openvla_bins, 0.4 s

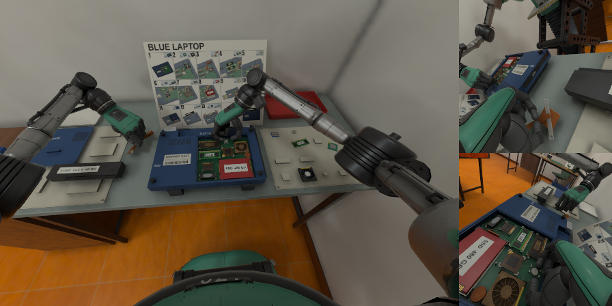R -7 -42 577, 5 78 63, -100 9 -3, 11, tips 17 28 106, 18 65 108, 6 44 74, -10 40 66, -21 39 60. L -328 -30 579, 7 63 78, -90 -30 32, 0, tips 18 -36 108, 20 -52 108, 7 -45 62, -10 -43 56, -22 -42 51. Base. Head -6 46. Camera 453, 1 -60 -80

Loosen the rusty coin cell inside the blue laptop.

128 128 128 128 128 128 13 128 131 128 129 124 128 128 128 128 128 128 128 128 128 128 128 128 128 128 128 128 0 129 128 127 128 128 129 128 128 128 128 128 128 128 128 128 128 128 128 128 128
